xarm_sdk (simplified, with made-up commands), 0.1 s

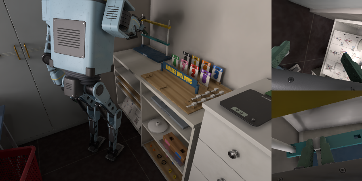R 721 -96 947, 61 -36 -71, -51 -86 0, 15. L 132 298 441, 55 -22 -80, 66 -48 58, 110. Base. Camera -882 -819 1435, 74 39 -55, 45 -89 -3
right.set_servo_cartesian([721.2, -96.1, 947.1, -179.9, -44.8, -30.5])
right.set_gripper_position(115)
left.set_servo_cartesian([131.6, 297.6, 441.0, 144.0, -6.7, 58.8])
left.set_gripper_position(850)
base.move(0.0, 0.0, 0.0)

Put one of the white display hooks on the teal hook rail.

right.set_servo_cartesian([721.8, -95.6, 945.3, -179.8, -44.8, -30.6])
right.set_gripper_position(0)
left.set_servo_cartesian([131.6, 297.8, 441.0, 144.0, -6.7, 58.8])
base.move(0.0, -0.2, 0.0)
